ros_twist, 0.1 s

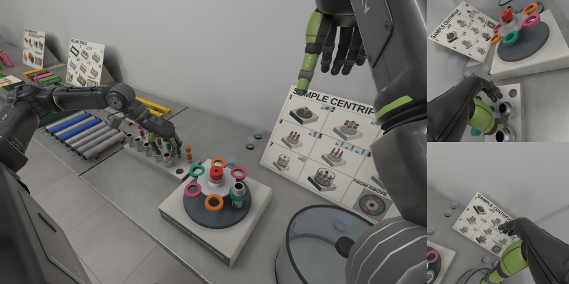R 520 -210 422, 0 0 -100, 100 0 0, 96, tips 15 -12 123, 21 106 124, 4 106 125, -13 107 122, -28 104 102. L 434 173 94, 0 0 -100, -60 80 0, 35, tips 15 -22 124, 23 -72 125, 6 -72 125, -10 -40 66, -21 -39 60. Base. Camera 164 -307 550, 57 54 -62, 67 -74 -3

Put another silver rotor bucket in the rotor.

right_twist: {linear: {x: 0.000, y: 0.000, z: 0.000}, angular: {x: 0.00, y: 0.00, z: 0.00}}
right_gripper: {position: 0.096}
right_thumb: {thumb_x: 0.000, thumb_y: 0.000, thumb_z: 0.000}
right_index: {index_x: 0.000, index_y: 0.000, index_z: 0.000}
right_middle: {middle_x: 0.000, middle_y: 0.000, middle_z: 0.000}
right_ring: {ring_x: 0.000, ring_y: 0.000, ring_z: 0.000}
right_little: {little_x: 0.000, little_y: 0.000, little_z: 0.000}
left_twist: {linear: {x: -0.003, y: 0.003, z: -0.049}, angular: {x: 0.00, y: 0.00, z: 0.00}}
left_gripper: {position: 0.035}
left_thumb: {thumb_x: 0.000, thumb_y: 0.000, thumb_z: 0.000}
left_index: {index_x: 0.000, index_y: 0.000, index_z: 0.000}
left_middle: {middle_x: 0.000, middle_y: 0.000, middle_z: 0.000}
left_ring: {ring_x: 0.000, ring_y: 0.000, ring_z: 0.000}
left_little: {little_x: 0.000, little_y: 0.000, little_z: 0.000}
cmd_vel: {linear: {x: 0.000, y: 0.000}, angular: {z: 0.00}}
